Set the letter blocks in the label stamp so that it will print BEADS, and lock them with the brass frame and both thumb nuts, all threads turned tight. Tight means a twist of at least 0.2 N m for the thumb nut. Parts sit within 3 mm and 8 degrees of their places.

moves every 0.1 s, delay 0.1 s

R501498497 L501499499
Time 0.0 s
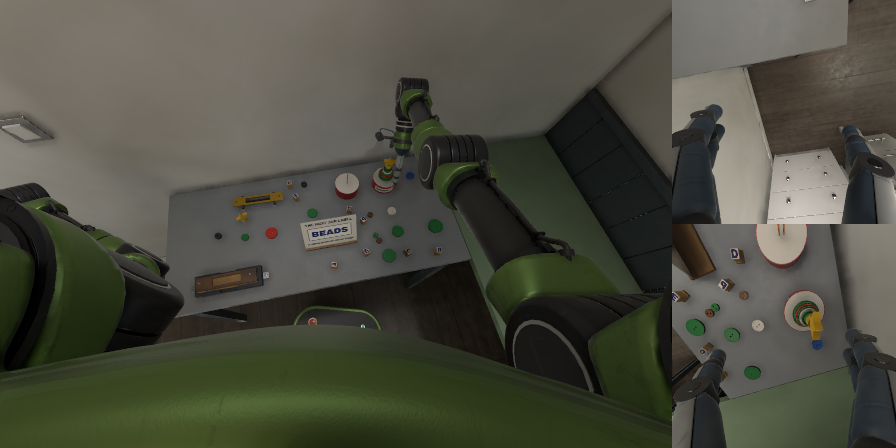C567 R556692386500600500508500600126t500425646i512574647m488574647e559606323 L324693303500600500492500400126t500575645i512426647m488426647e401636277

R501495497e500494501 L501496499
R501489497e500488501 L501489499e499489501
R501480497e500482500 L501480499e499481501
R501474497e500477500 L501474499e499475501
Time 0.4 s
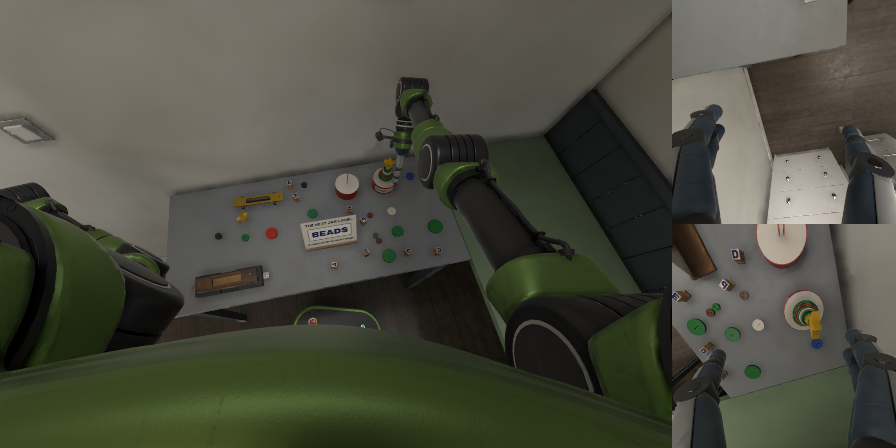C567 R556692387500600500508500600126t500425646i512574647m488574647e559606323 L324692302500600500492500400126t500575645i512426647m488426647e401636277

R501474496e500471502 L501474498e499473501
R501480496e500475502 L501480498e499479501
Re500483503
hold
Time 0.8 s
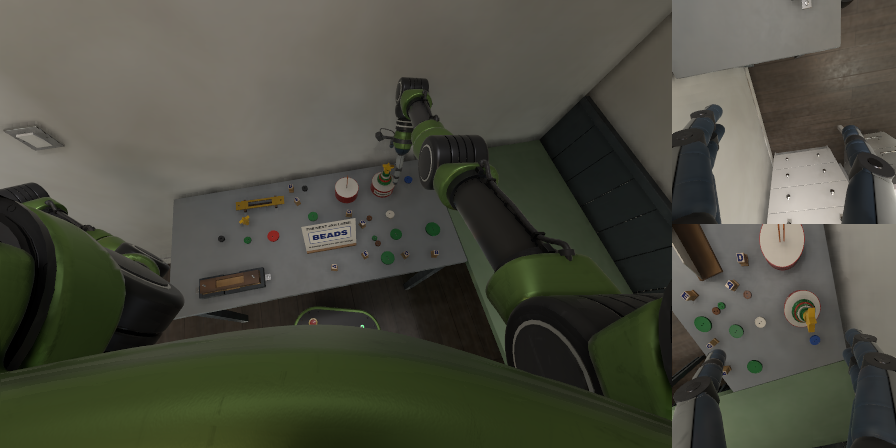C567 R556692387500600500508500600126t500425646i512574647m488574647e559607323 L324693303500600500492500400126t500575645i512426647m488426647e400636277

hold
hold
hold
hold
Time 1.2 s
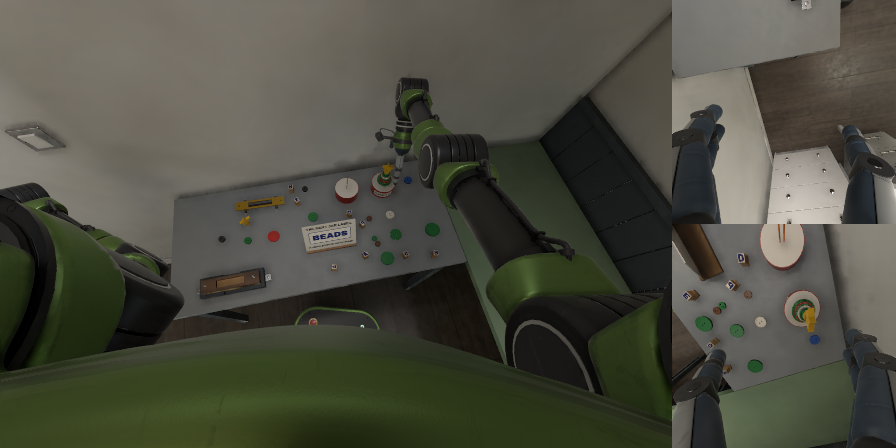C567 R556692386500600500508500600126t500425646i512574647m488574647e559606323 L324693302500600500492500400126t500575645i512426647m488426647e400636277

hold
R498499502504505504500t500508500i500492500m500492500
R495499509507511508500t500512500i500488500m500488500
R492499520513523516500t500511500i500489500m500489500
R491496528517534523500t500510499i500490499m500490499
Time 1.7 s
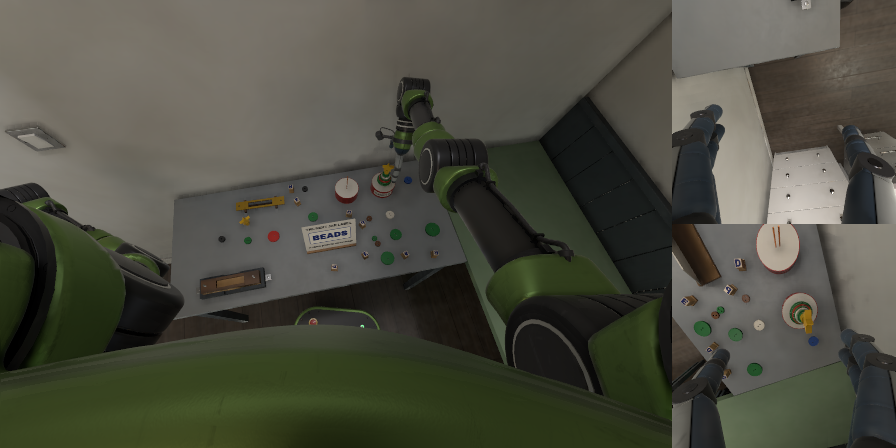C567 R555692388497600503513498599117t500432646i512566647m488566647e560608321 L324693302500600500492500400126t500575645i512426647m488426647e401636277

R497490531519544528500t500511500i500489500m500489500
R506484528518550531500t500511500i500489500m500489500
R519480516513555532500t500512500i500488500m500488500
R531481502508557533500t500511500i500489500m500489500
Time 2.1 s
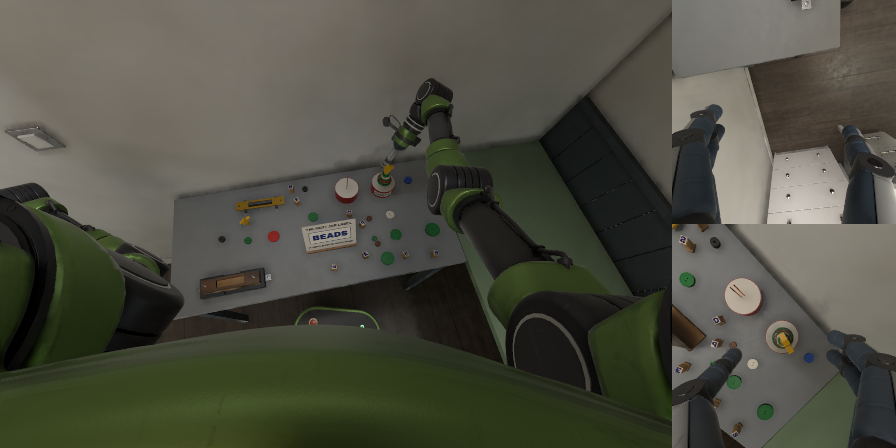C567 R553691398478594527554489583090t500446646i512553647m488553647e567620312 L324693302500600500492500400126t500575645i512426647m488426647e400636277

R543487484501558532500t500511500i500489500m500489500 L501499499
R552497467495558530500t500511500i500488500m500488500
R558511450489557526500t500512500i500488500m500488500
R560524437484555522500t500512500i500488500m500488500
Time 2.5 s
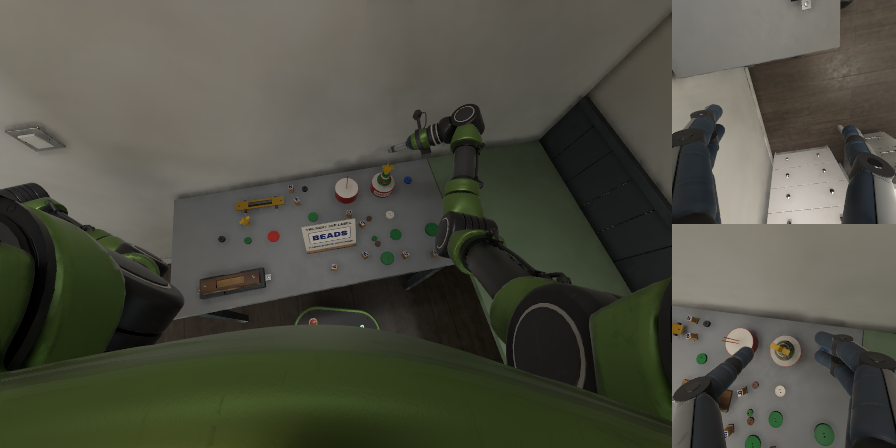C567 R564686397473584547593511534064t500459646i512540647m488540647e574638293 L324693303500600500492500400126t500575645i512426647m488426647e400636277

R557536428480552518500t500512500i500488500m500488500
R552544423478548514500t500503499i500497499m500497499
R546549421477545510500t500513496i500490497m500490497
R542552419476541507500t500503500i500498500m500498500
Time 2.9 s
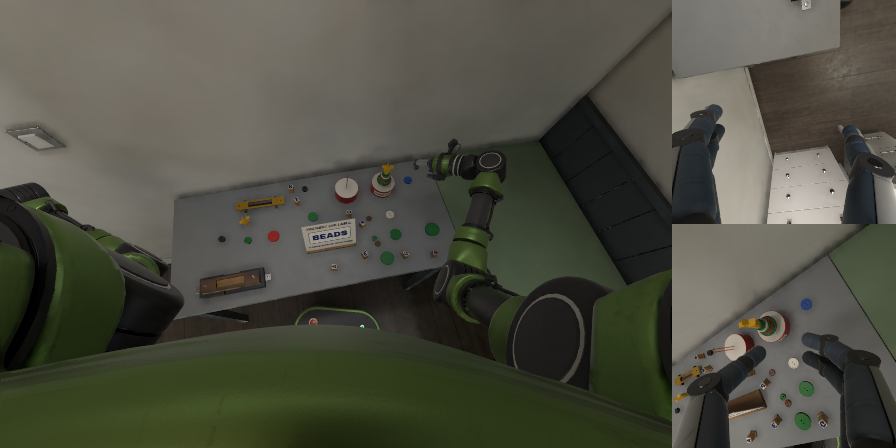C567 R582696376482588544591532474038t500472646i512527647m488527647e573649269 L324693303500600500492500400126t500575645i512426647m488426647e400635278

R537553418476539503500t500512497i500491498m500491498
R533553417476536501500t500499501i500500501m500500501
R528551417476533499500t500506498i500495499m500495499
R524549420477530497500t500514495i500488497m500488497
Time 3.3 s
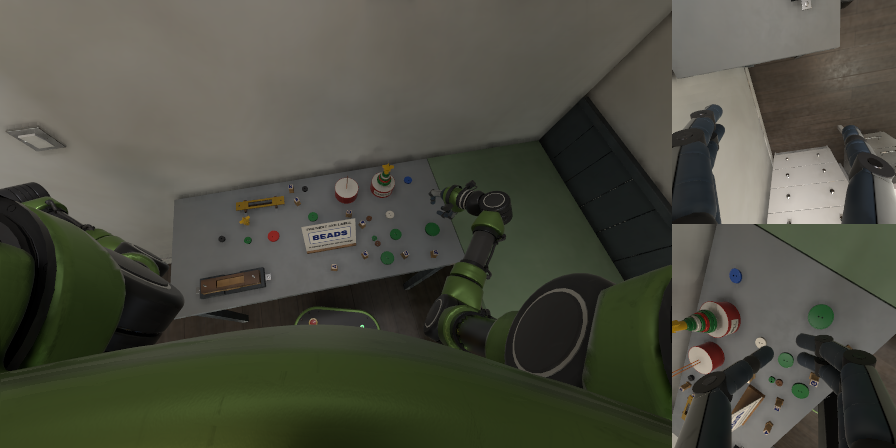C567 R595713350491596525567524430023t500481643i512521645m488521645e566654251 L324693303500600500492500400126t500575645i512426647m488426647e400635278

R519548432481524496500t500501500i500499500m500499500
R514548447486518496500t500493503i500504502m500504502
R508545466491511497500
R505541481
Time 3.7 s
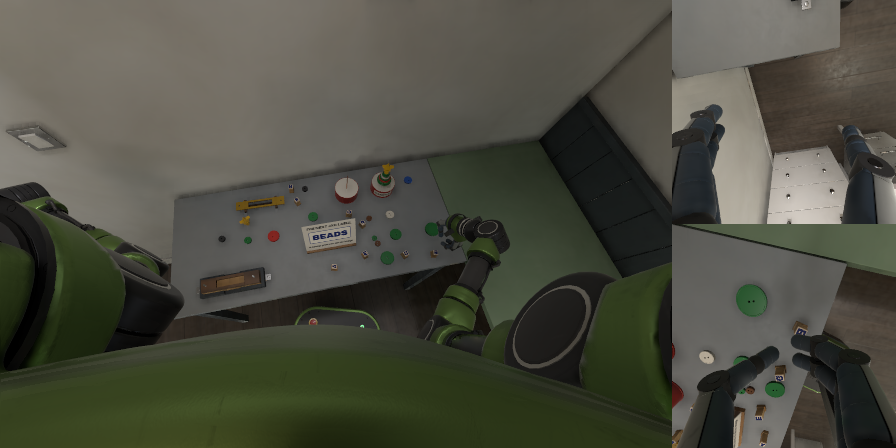C567 R602729328498600505544505410017t500483643i512518645m488518645e560655242 L324693303500600500492500400126t500575645i512426647m488426647e400635278

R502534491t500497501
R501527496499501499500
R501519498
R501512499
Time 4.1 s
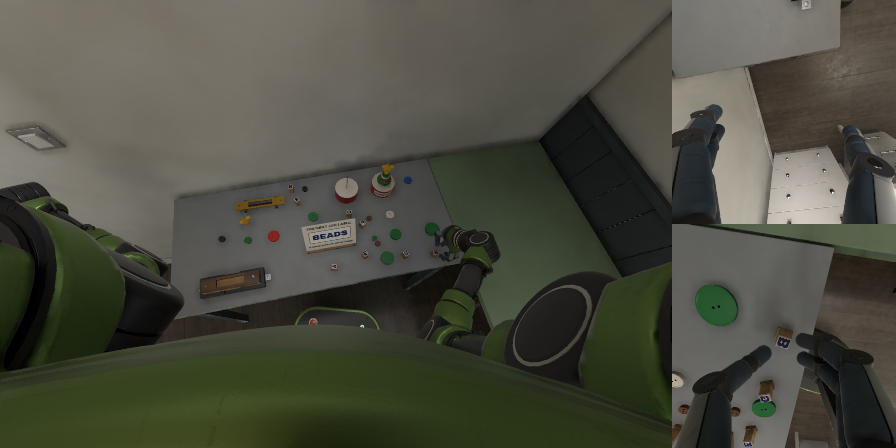C567 R602741323500600501539501408027t500477645i512521647m488521647e561655242 L324693303500600500492500400126t500575645i512426647m488426647e400635278

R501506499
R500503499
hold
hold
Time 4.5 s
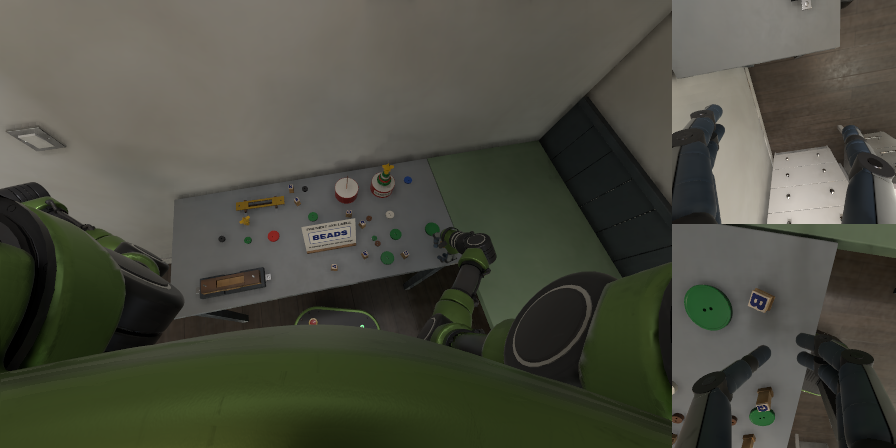C567 R602744323500600500539500408028t500477646i512521647m488521647e561655243 L324693303500600500492500400126t500575645i512426647m488426647e400635278

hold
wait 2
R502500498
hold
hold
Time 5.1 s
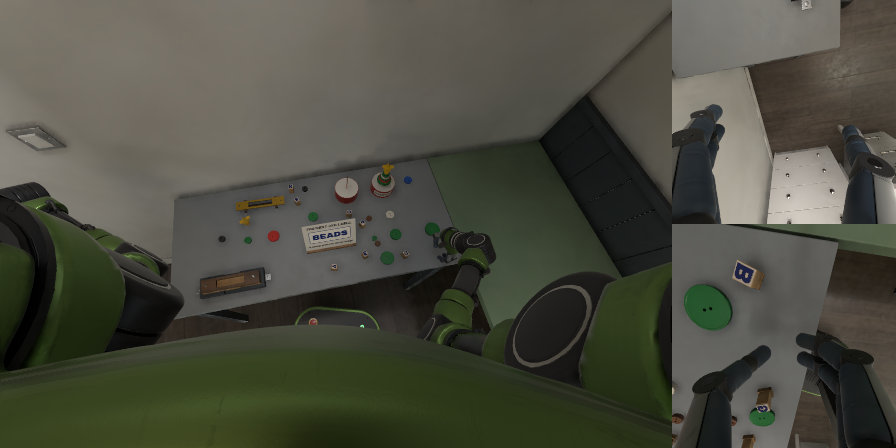C567 R603744323500600501539500408028t500477646i512521647m488521647e561655243 L324693303500600500492500400126t500575645i512426647m488426647e400635278

hold
hold
R505497504
R511495510500502500500
R523490521500506500500
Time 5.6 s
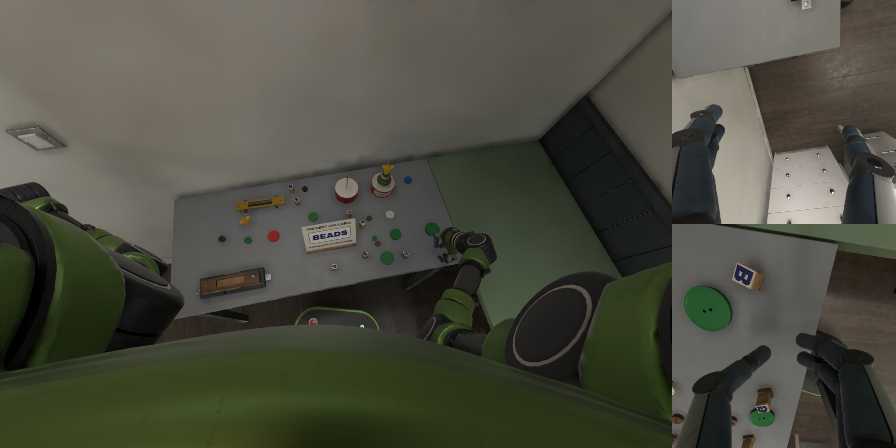C567 R603744323500600501539500408028t500477646i512521647m488521647e562655243 L324693303500600500492500400126t500575645i512426647m488426647e400635278

R532488530499509500500
R539491537499511500500
R540498537499511500500
R530506527500508500500
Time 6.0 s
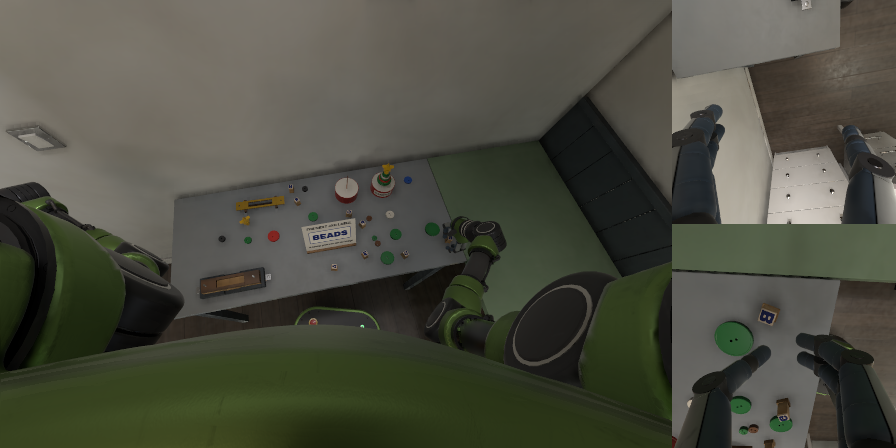C567 R613741333500600500530500405028t500477646i512521647m488521647e568654251 L324693303500600500492500400126t500575645i512426647m488426647e400635278

R517510515
R507510505
R503507501501501500500
hold
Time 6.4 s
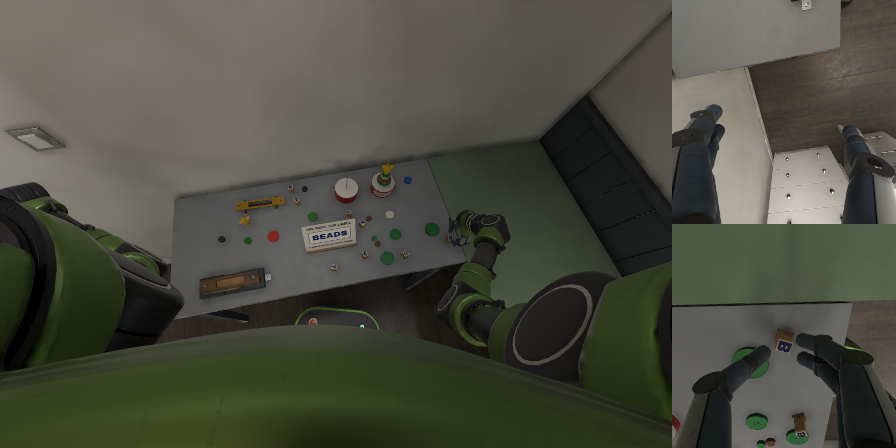C567 R618744338500600499525499403028t500477646i512521647m488521647e574652259 L323692303500600500492500400126t500575645i512426647m488426647e400635278

hold
hold
hold
R501504499
R501508499500501500500
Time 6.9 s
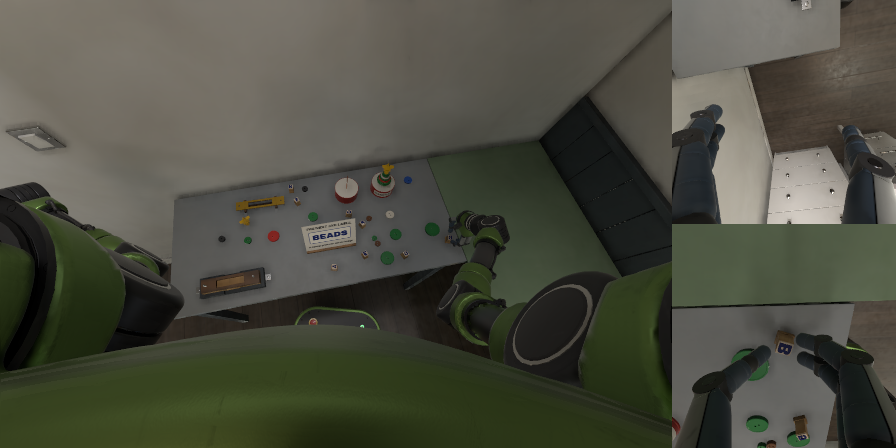C567 R619745338500600500525500403028t500477646i512521647m488521647e575651260 L324693303500600500492500400126t500575645i512426647m488426647e400635278

R501513499
R501515500
R501514500
R501511500
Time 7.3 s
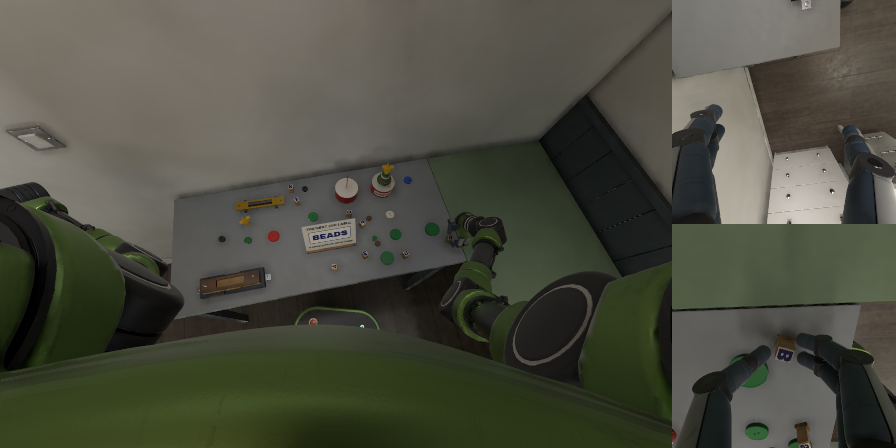C567 R619749338500600500524500403028t500477646i512521647m488521647e576651262 L324693303500600500492500400126t500575645i512426647m488426647e400635278

hold
hold
hold
hold
Rt500504500i500496500m500496500
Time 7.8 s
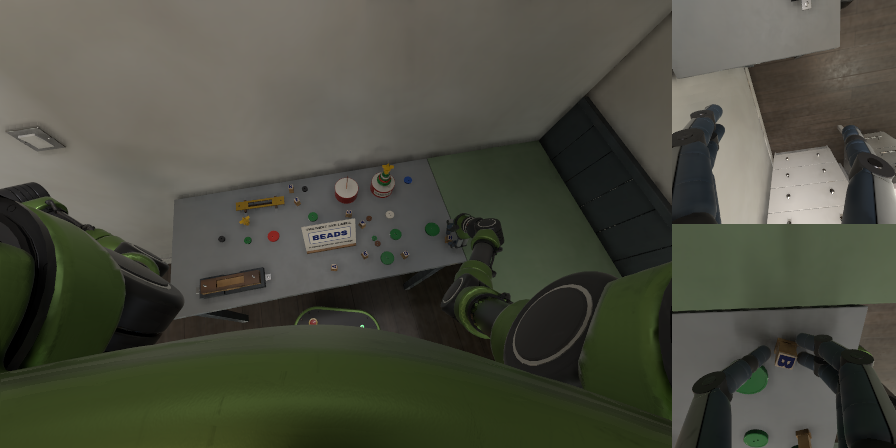C567 R619751338500600500524500403028t500477646i512521647m488521647e578650263 L324693303500600500492500400126t500575645i512426647m488426647e400635278

Rt500505500i500495500m500495500
Rt500505500i500495500m500495500
Rt500505500i500495500m500495500
Rt500505500i500495500m500495500
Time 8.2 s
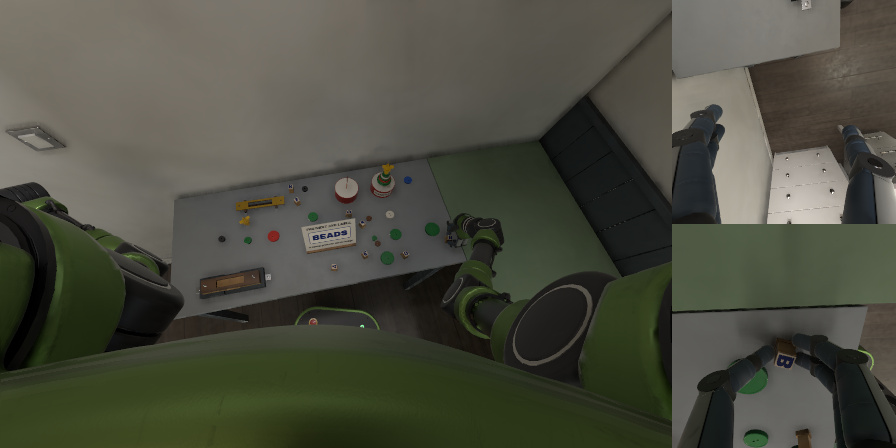C567 R619751338500600500524500403018t500482646i512517647m488517647e578650263 L324693303500600500492500400126t500575645i512426647m488426647e400635278

Rt500505500i500495500m500495500
Rt500500499i500495500m500500499
Rt500499499i500495500m500500499
Ri500495500
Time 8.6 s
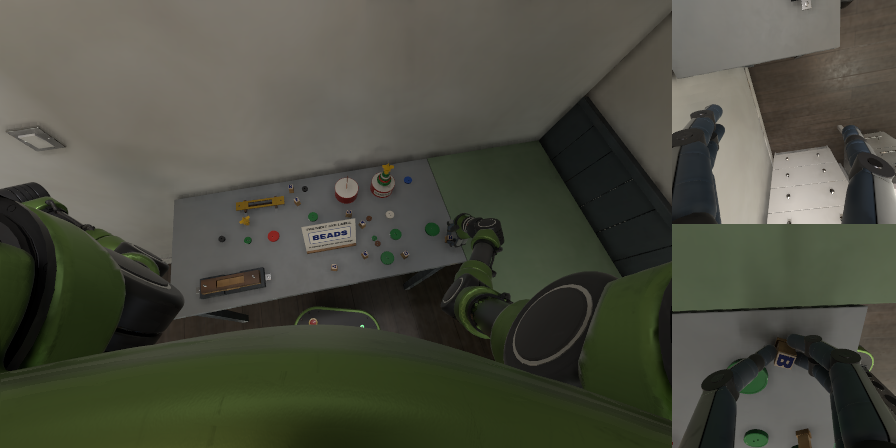C567 R619751338500600500524500403013t500483646i512511647m488516647e578650263 L324693303500600500492500400126t500575645i512426647m488426647e400635278

Ri500495500
Rt500501500i500499500
Rt500504499i500498499m500496499
Rt500506498i500498498
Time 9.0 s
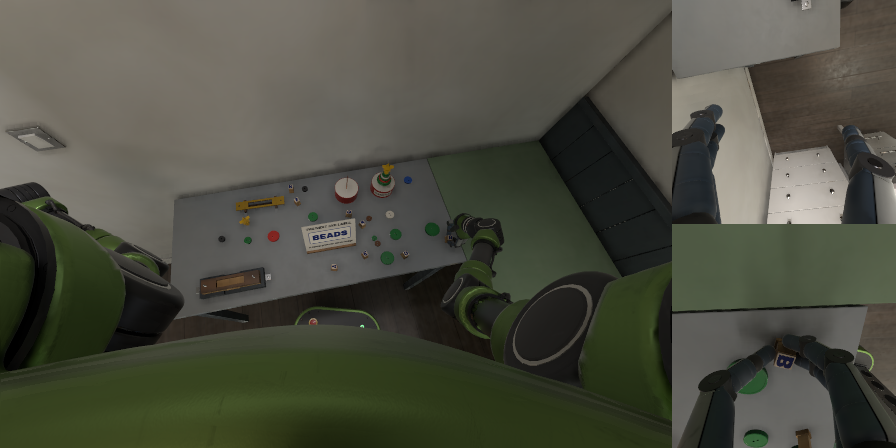C567 R619751338500600500524500403012t500483645i512507647m488516647e578650263 L324693303500600500492500400126t500575645i512426647m488426647e400635278

R500498499i500497498m500495498
R500492499m500494498
R499482499500499500500
R495464499500494500500t500503499
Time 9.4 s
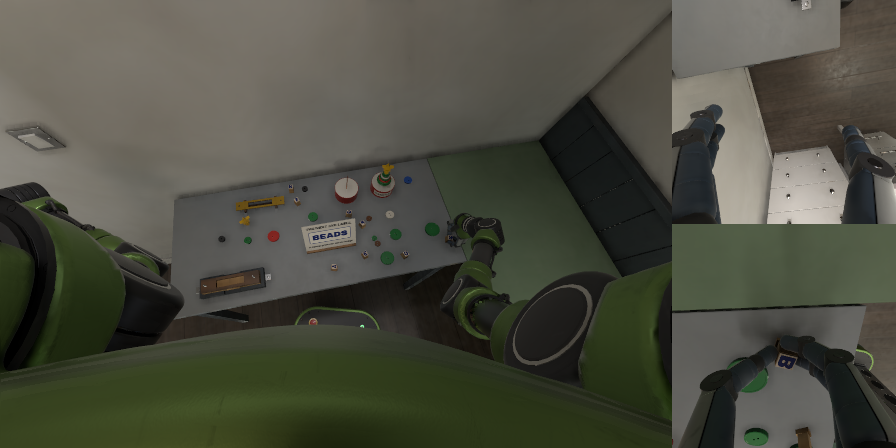C567 R619750338500600500524500403008t500485645i512504645m488516647e577650263 L324693303500600500492500400126t500575645i512426647m488426647e400635278

R489448499500488500500
R479436498500477500500
R471431498500469500500
R466431498500464500500
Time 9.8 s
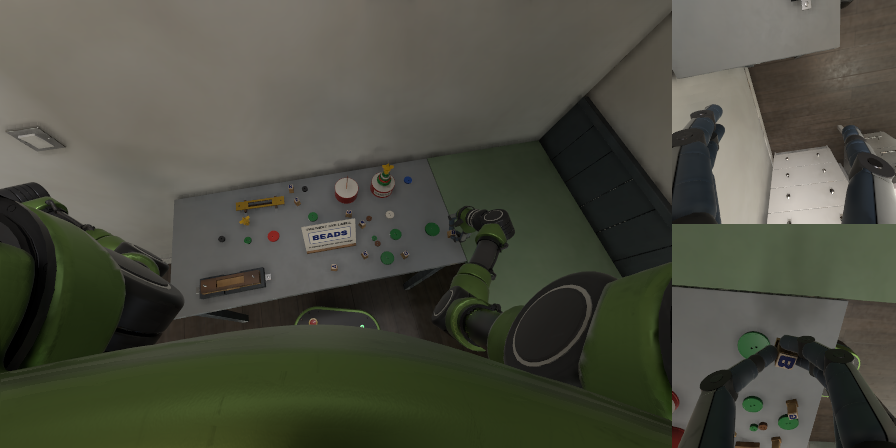C567 R615733339500600500539500408008t500485645i512504645m488516647e572652257 L324693303500600500492500400126t500575645i512426647m488426647e400635278

R467435498500465500500
R473448498499473501500
R480462498499482501500
R489478498499490501500
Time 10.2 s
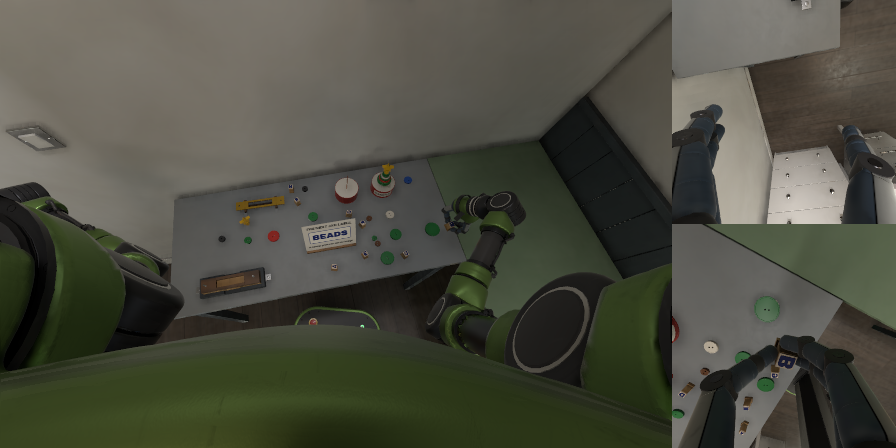C567 R605714338501600501568500427008t500485645i512504645m488516647e569653253 L324693303500600500492500400126t500575645i512426647m488426647e400635278

hold
hold
R500498499
hold
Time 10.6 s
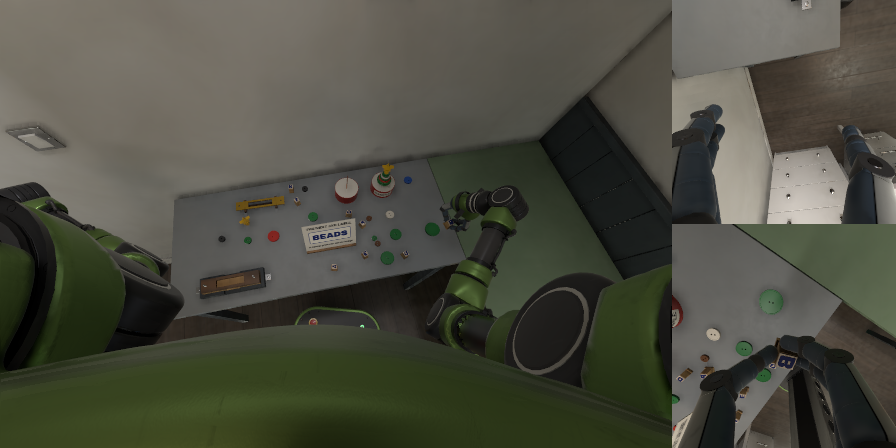C567 R602710338500600500572500431008t500485645i512504645m488516647e568653253 L324693303500600500492500400126t500575645i512426647m488426647e400635278

hold
hold
B501501505
B502503514
B503505524
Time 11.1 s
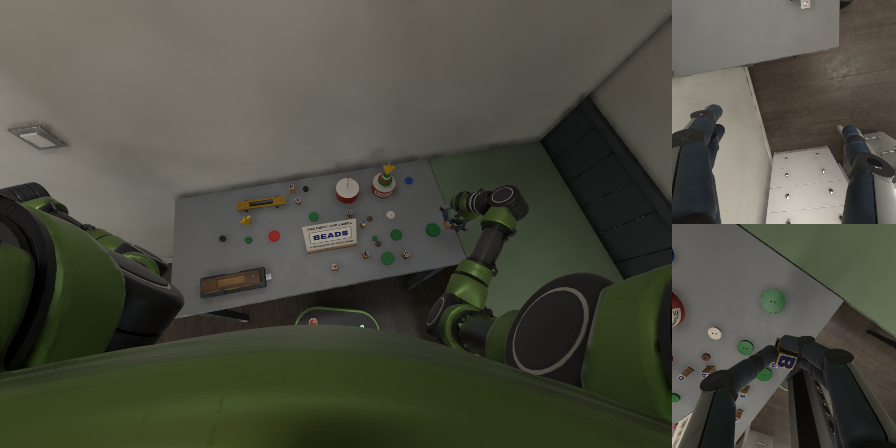C567 R602710338500600500572500431008t500485645i512504645m488516647e568653253 L323692303500600500492500400126t500575645i512426647m488426647e400635279

B504507534
B505509543
B505511551
B506513559
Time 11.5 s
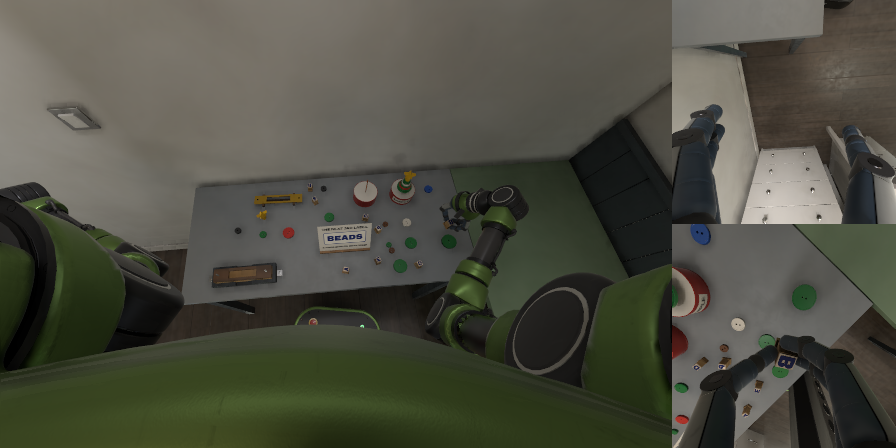C567 R602710338500600500572500431008t500485645i512504645m488516647e569653252 L323692303500600500492500400126t500575645i512426647m488426647e401635280

B507514565
B508515570
B508516575
B508517578
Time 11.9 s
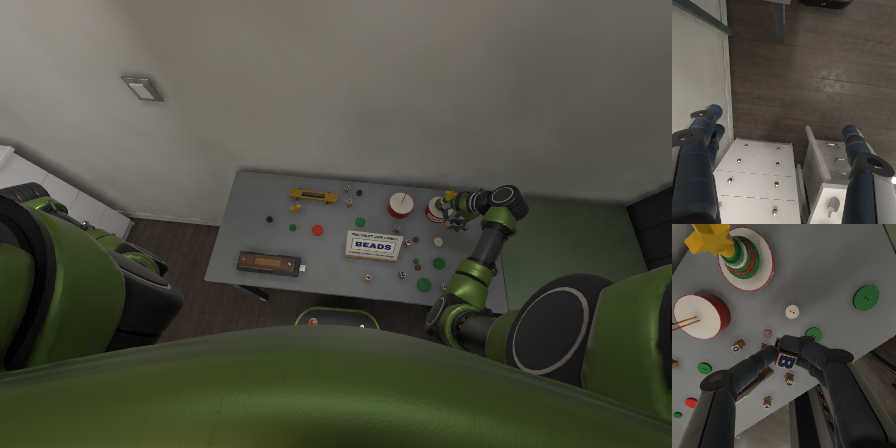C567 R602710338500600500572500431008t500485645i512504645m488516647e570653251 L323692303500600500492500400126t500575645i512426647m488426647e402635280

B508518579
B508518579
B508517579
B508516577
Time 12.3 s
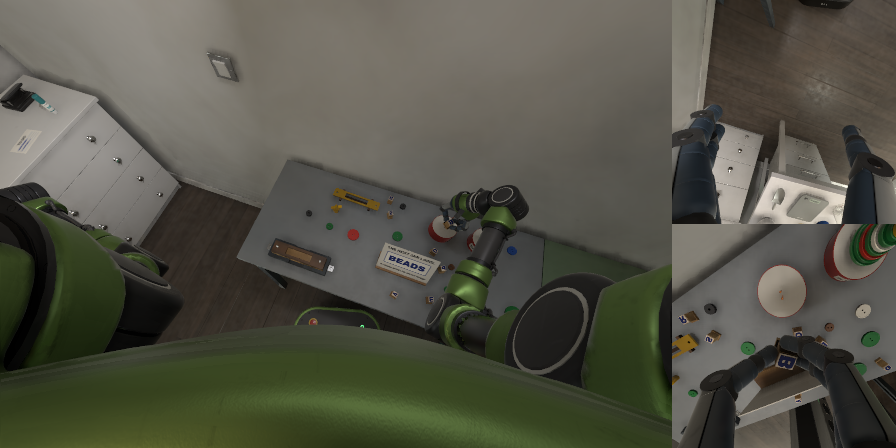C567 R602710338500600500572500431008t500485645i512504645m488516647e570653251 L324693303500600500492500400126t500575645i512426647m488426647e403635280

B508515573
B508514567
B507513562
B506512555
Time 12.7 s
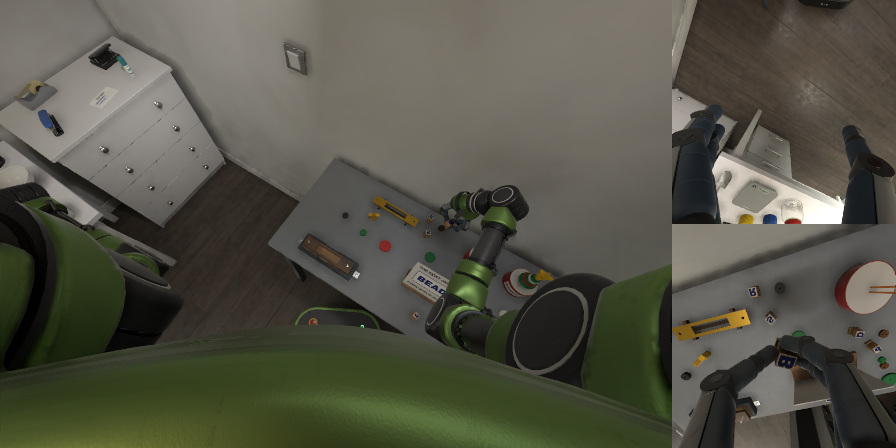C567 R603710338500600500572500431008t500485645i512504645m488516647e570653251 L324693303500600500492500400126t500575645i512426647m488426647e402635280

B505511547
B504509538
B503506529
B502503520
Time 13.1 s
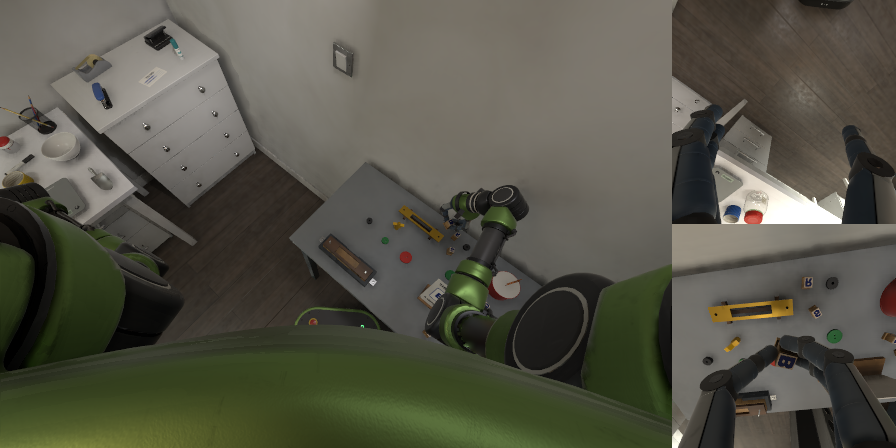C567 R603710338500600500572499431008t500485645i512504645m488516647e570653252 L324693303500600500492500400126t500575645i512426647m488426647e402635278

B501502510
hold
hold
hold
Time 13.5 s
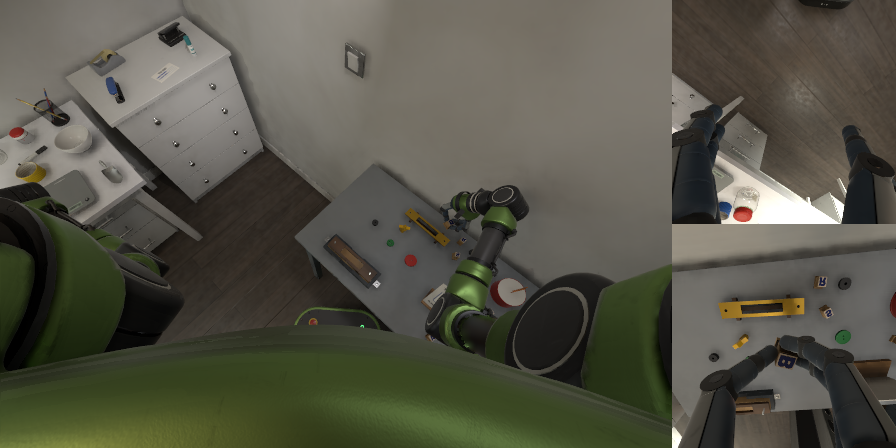C567 R603710338500600500572500431008t500485645i512504645m488516647e568653254 L324692303500600500492500400126t500575645i512426647m488426647e400636278

hold
R498500498500498500500
R496501497501495500500
R490502494502487499500
